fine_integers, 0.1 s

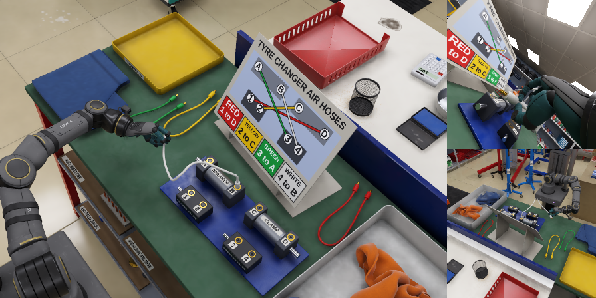R 527 188 123, 36 -61 -71, 35 -61 71, 0, tips 15 30 91, 18 45 93, 5 37 53. Base. Camera 36 -594 1315, 41 45 -80, 77 -63 4
52710,18826,12318,22912,6146,2588,0,1526,2993,9095,1846,4457,9279,534,3749,5320,0,0,0

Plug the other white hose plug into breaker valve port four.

51703,17544,13893,21663,5931,885,5,1539,3785,8701,1727,3662,8766,529,3750,5394,2,10,0
